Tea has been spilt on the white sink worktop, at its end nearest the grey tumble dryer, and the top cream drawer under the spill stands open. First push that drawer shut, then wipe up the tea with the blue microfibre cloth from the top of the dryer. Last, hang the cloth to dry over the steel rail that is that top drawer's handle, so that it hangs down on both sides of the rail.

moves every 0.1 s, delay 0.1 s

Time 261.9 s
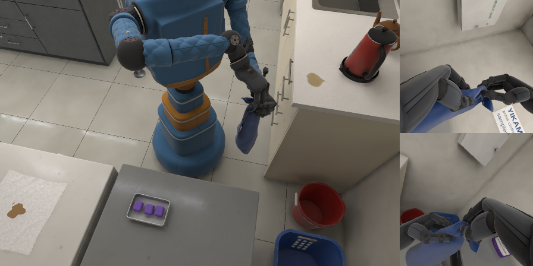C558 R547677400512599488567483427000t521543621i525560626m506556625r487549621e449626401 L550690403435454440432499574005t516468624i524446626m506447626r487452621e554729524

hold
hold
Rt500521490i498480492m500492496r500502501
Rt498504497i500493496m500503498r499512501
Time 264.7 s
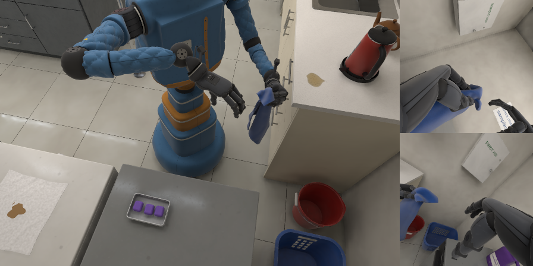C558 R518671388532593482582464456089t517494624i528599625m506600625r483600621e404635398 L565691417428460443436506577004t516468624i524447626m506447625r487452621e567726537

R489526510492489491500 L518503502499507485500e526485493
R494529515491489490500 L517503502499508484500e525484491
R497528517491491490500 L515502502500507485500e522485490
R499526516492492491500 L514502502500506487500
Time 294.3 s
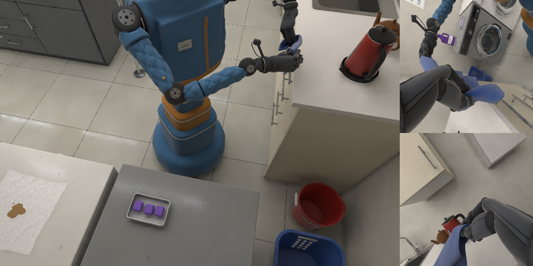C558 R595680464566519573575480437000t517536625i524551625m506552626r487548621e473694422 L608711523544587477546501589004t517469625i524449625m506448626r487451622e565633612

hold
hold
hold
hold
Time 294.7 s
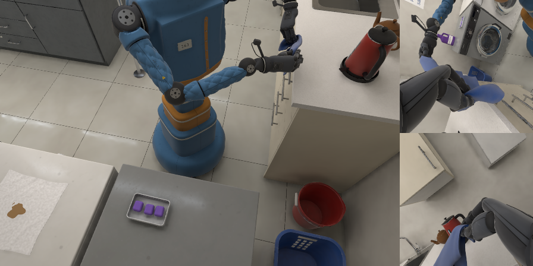C558 R595680464566519573575480437000t517536625i524551625m506552626r487548621e473694422 L608711523544587477546501589004t517469625i524449625m506448626r487451622e565633612

R501496506499498499500 L498504502498498493500
R505495513498497499500 L496510502495497487500
R506494516497497499500 L494511502493497486500
R506494515497497498500 L495510501493497485500
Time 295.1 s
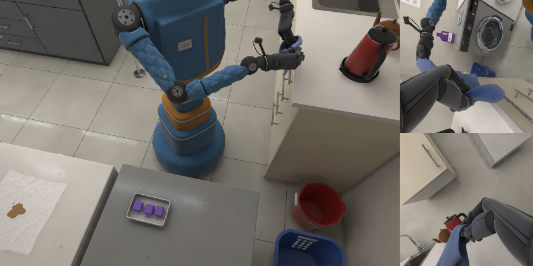C558 R597679467564520574577478440000t517536625i524551625m506552626r487548621e475693423 L607714524555579474543500590004t517469625i524449625m506448626r487451622e563633613

R506494515497497498500 L495511501494496485500
R506495515497497499500 L495511501494496486500
R507495515497496499500 L495511501494497486500e498519505
R506495515497496498500 L495511501494497485500
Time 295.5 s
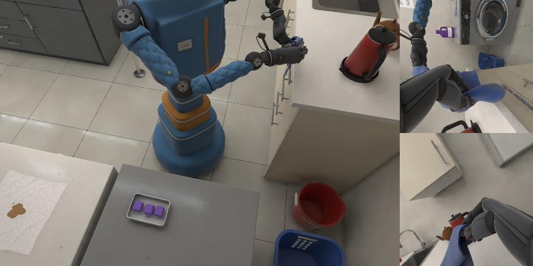C558 R600678474561522576579474445000t517536625i524551625m506552626r487548621e480689425 L607719524572562470538500592004t517469625i524449625m506448626r487452622e561637615

R505495515496497498500 L496511501494496485500
R505495514496498499500 L496511501494496486500e504524501
R505496514497498499500 L496510500495496486500e505526500
R504497513497498499500 L497509501496496485500e513522495
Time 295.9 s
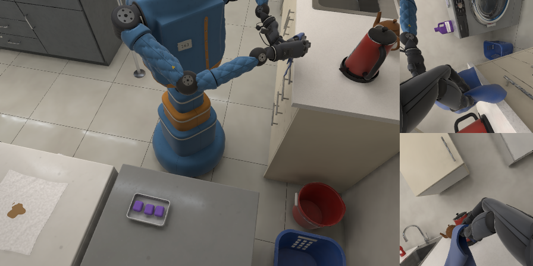C558 R603676480558525578581469450000t517536625i524551625m506552626r487548621e484685427 L606724524586542470533500594004t517469625i524449625m506448626r487452621e562647616

R503496511497498498500 L499507501498497487500e544501478
R502498507497498499500 L499506500498498491500e566490460
R502498506497498499500 L497506499498498493500e558498458
R502498507498499499500 L497506499497497491500e545514460
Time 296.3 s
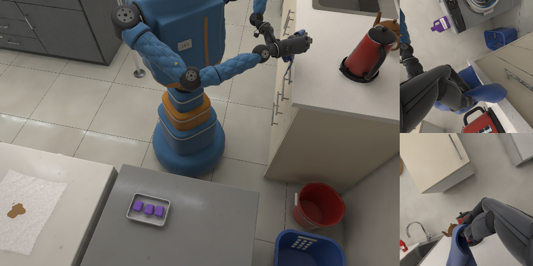C558 R605676485556527578582466454000t517536625i524551625m506552625r487548621e487682429 L606727524592525472530499596004t517469625i524449625m506448626r487452621e578650607

R501496512497498499500 L497507501496496487500e546525452
R503496514496498498500 L497509501496495485500
R505497513496498498500 L498510500496495485500
R503498510497498499500 L498508499496496487500
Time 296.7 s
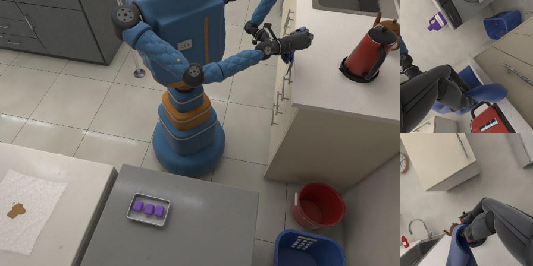C558 R607675490554530579582462458000t517537625i524551625m506552625r487548621e490679432 L605730524597506476524499597004t517469625i524449625m506448626r487452621e598659587

R500497506 L498504500498497493500
hold
hold
hold
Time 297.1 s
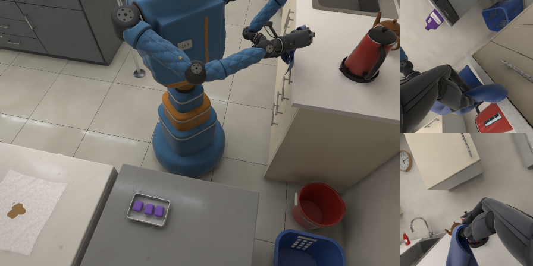C558 R608675492553531579583460460000t517537625i524551625m506552625r487548621e492678433 L605732524598496479521500598004t517469625i524449625m506448626r487452621e603668576

hold
hold
L498498500
L498498499
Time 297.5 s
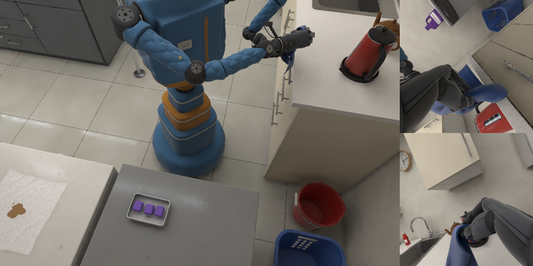C558 R608675491553531579583461460000t517537625i524551625m506552625r487548621e492678433 L605732524598497479521500598004t517469625i524449625m506448626r487452621e603668576

hold
hold
hold
hold
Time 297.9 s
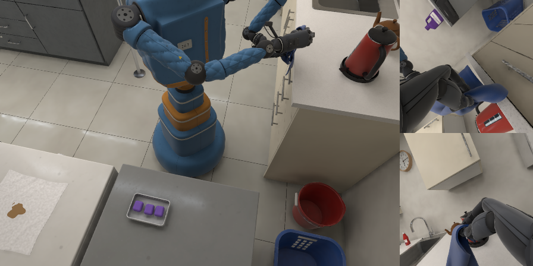C558 R608675492553531579583460460000t517537625i524551625m506552625r487548621e492678433 L605732524598497479521500598004t517469625i524449625m506448626r487452621e603668575

hold
hold
hold
hold
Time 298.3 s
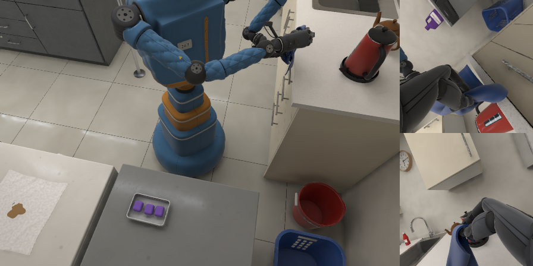C558 R608675492553531579583460460000t517537625i524551625m506552625r487548621e492678433 L605732524598497479521500598004t517469625i524449625m506448626r487452621e603668575

hold
hold
hold
hold
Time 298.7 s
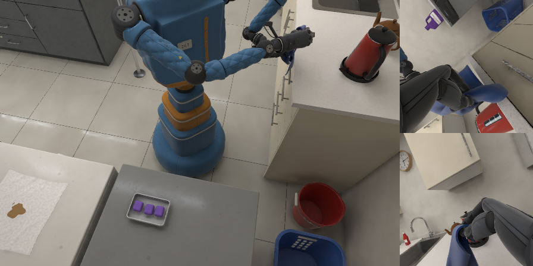C558 R608675492553531579583460460000t517537625i524551625m506552625r487548621e492678433 L605732524598497479521500598004t517469625i524449625m506448626r487452621e603668575

hold
hold
hold
hold
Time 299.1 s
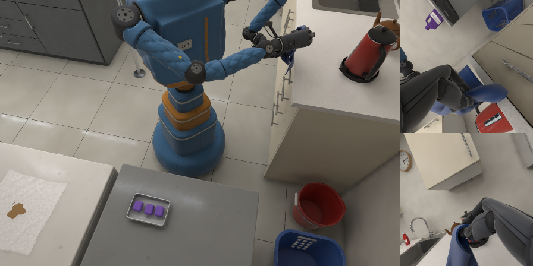C558 R608675492553531579583460460000t517537625i524551625m506552625r487548621e492678433 L605732524598497479521500598004t517469625i524449625m506448626r487452621e603668575

hold
hold
hold
hold
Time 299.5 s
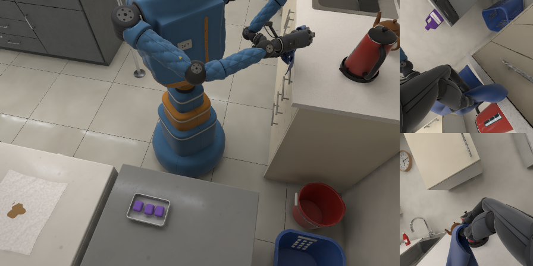C558 R608675492553531579583460460000t517537625i524551625m506552625r487548621e492678433 L605732524598497479521500598004t517469625i524449625m506448626r487452621e603668575

hold
hold
hold
hold
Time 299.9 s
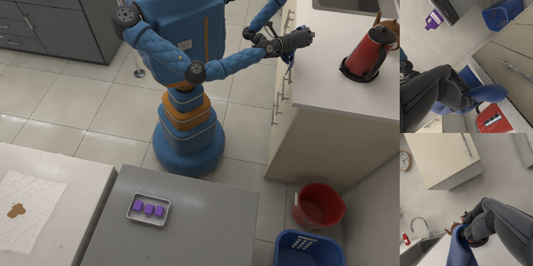C558 R608675492553531579583460460000t517537625i524551625m506552625r487548621e492678433 L605732524598497479521500598004t517469625i524449625m506448626r487452621e603668575

hold
hold
hold
hold
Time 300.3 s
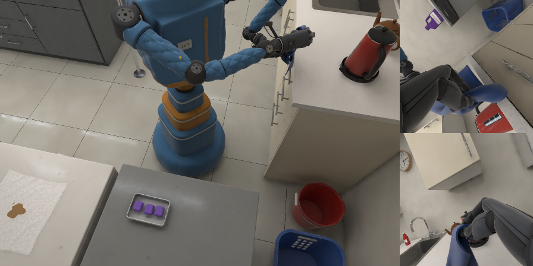C558 R608675492553531579583460460000t517537625i524551625m506552625r487548621e492678433 L605732524598497479521500598004t517469625i524449625m506448626r487452621e603668575

hold
hold
hold
hold
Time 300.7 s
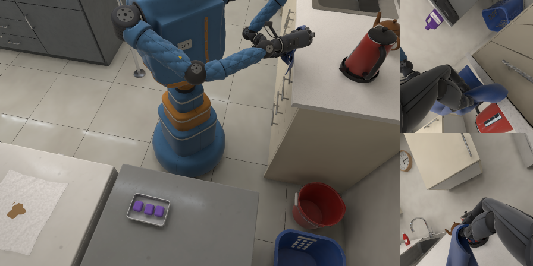C558 R608675492553531579583460460000t517537625i524551625m506552625r487548621e492678433 L605732524598497479521500598004t517469625i524449625m506448626r487452621e603668575

hold
hold
hold
hold
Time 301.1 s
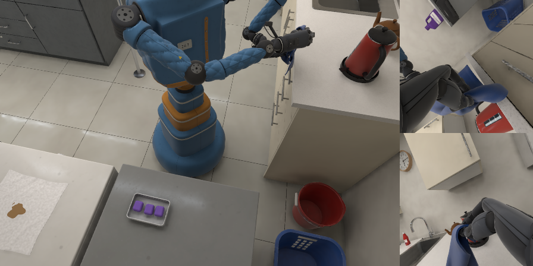C558 R608675492553531579583460460000t517537625i524551625m506552625r487548621e492678433 L605732524598497479521500598004t517469625i524449625m506448626r487452621e603668575

hold
hold
hold
hold
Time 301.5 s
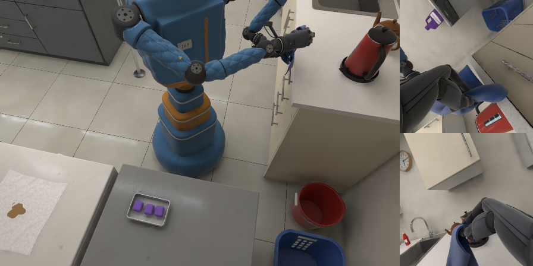C558 R608675492553531579583460460000t517537625i524551625m506552625r487548621e492678433 L605732524598497479521500598004t517469625i524449625m506448626r487452621e603668575

hold
hold
hold
hold
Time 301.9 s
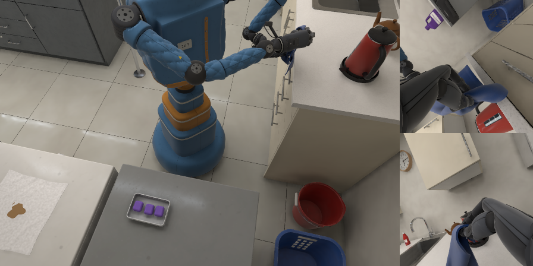C558 R608675492553531579583460460000t517537625i524551625m506552625r487548621e492678433 L605732524598497479521500598004t517469625i524449625m506448626r487452621e603668575

hold
hold
hold
hold
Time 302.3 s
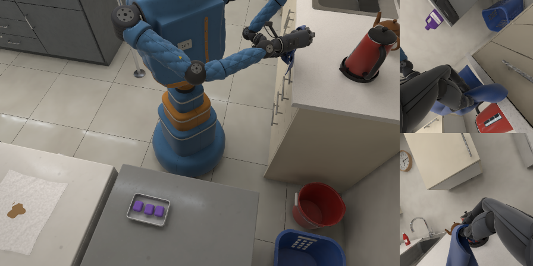C558 R608675492553531579583460460000t517537625i524551625m506552625r487548621e492678433 L605732524598497479521500598004t517469625i524449625m506448626r487452621e603668575

hold
hold
hold
hold
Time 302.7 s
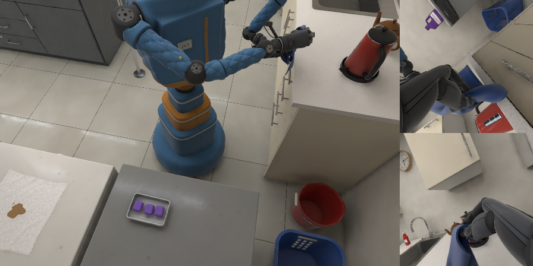C558 R608675492553531579583460460000t517537625i524551625m506552625r487548621e492678433 L605732524598497479521500598004t517469625i524449625m506448626r487452621e603668575

hold
hold
hold
hold
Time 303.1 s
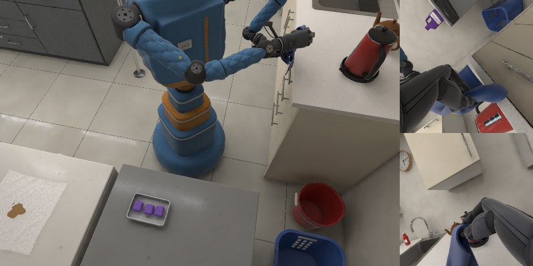C558 R608675492553531579583460460000t517537625i524551625m506552625r487548621e492678433 L605732524598497479521500598004t517469625i524449625m506448626r487452621e603668575

hold
hold
hold
hold
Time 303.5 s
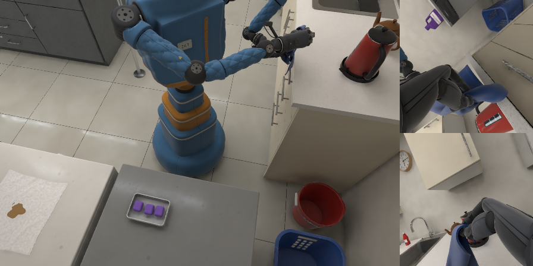C558 R608675492553531579583460460000t517537625i524551625m506552625r487548621e492678433 L605732524598497479521500598004t517469625i524449625m506448626r487452621e603668575

hold
hold
hold
hold
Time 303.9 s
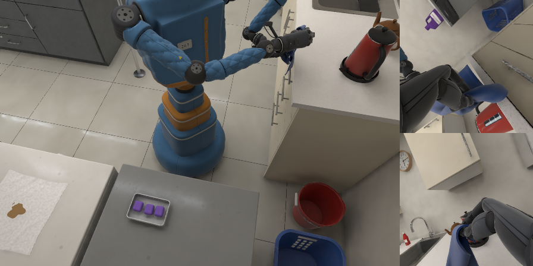C558 R608675492553531579583460460000t517537625i524551625m506552625r487548621e492678433 L605732524598497479521500598004t517469625i524449625m506448626r487452621e603668575

hold
hold
hold
hold
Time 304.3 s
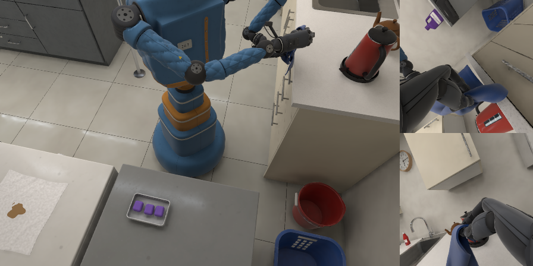C558 R608675492553531579583460460000t517537625i524551625m506552625r487548621e492678433 L605732524598497479521500598004t517469625i524449625m506448626r487452621e603668575

hold
hold
hold
hold
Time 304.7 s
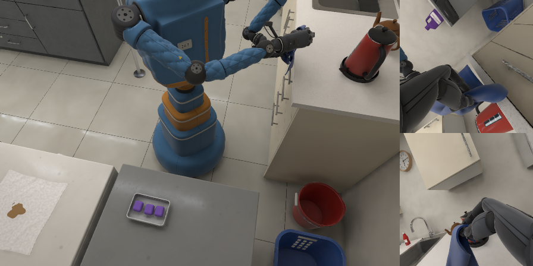C558 R608675492553531579583460460000t517537625i524551625m506552625r487548621e492678433 L605732524598497479521500598004t517469625i524449625m506448626r487452621e603668575

hold
hold
hold
hold
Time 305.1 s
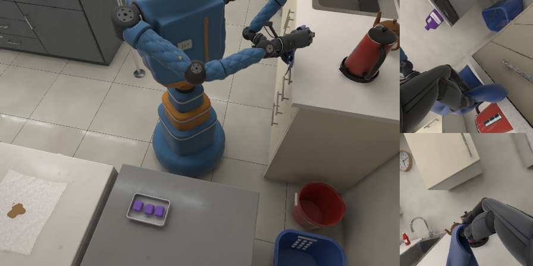C558 R608675492553531579583460460000t517537625i524551625m506552625r487548621e492678433 L605732524598497479521500598004t517469625i524449625m506448626r487452621e603668575

hold
hold
hold
hold
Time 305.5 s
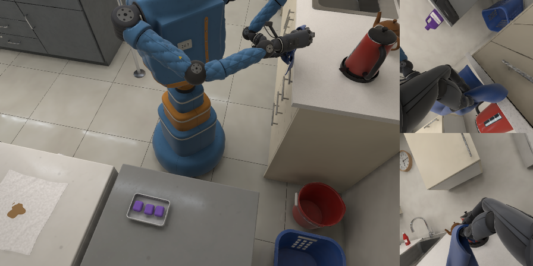C558 R608675492553531579583460460000t517537625i524551625m506552625r487548621e492678433 L605732524598497479521500598004t517469625i524449625m506448626r487452621e603668575

hold
hold
hold
hold
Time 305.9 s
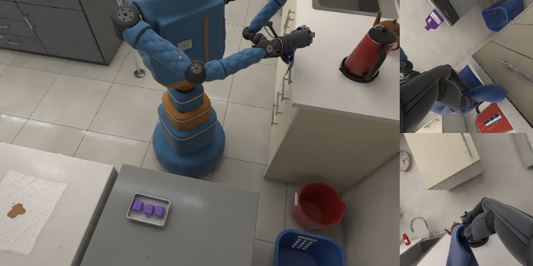C558 R608675492553531579583460460000t517537625i524551625m506552625r487548621e492678433 L605732524598497479521500598004t517469625i524449625m506448626r487452621e603668575

hold
hold
hold
hold
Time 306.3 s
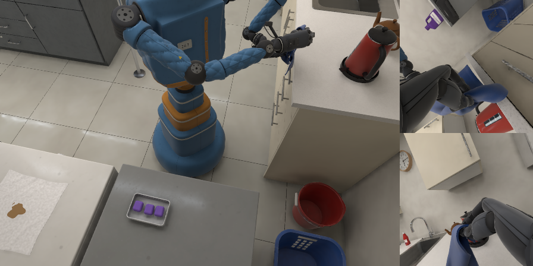C558 R608675492553531579583460460000t517537625i524551625m506552625r487548621e492678433 L605732524598497479521500598004t517469625i524449625m506448626r487452621e603668575

hold
hold
hold
hold
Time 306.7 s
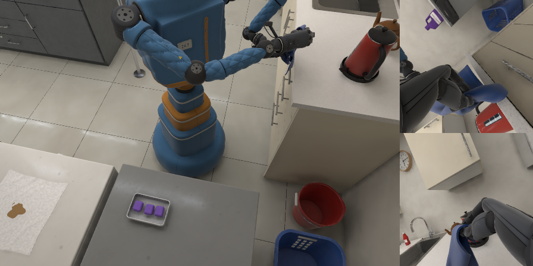C558 R608675492553531579583460460000t517537625i524551625m506552625r487548621e492678433 L605732524598497479521500598004t517469625i524449625m506448626r487452621e603668575

hold
hold
hold
hold
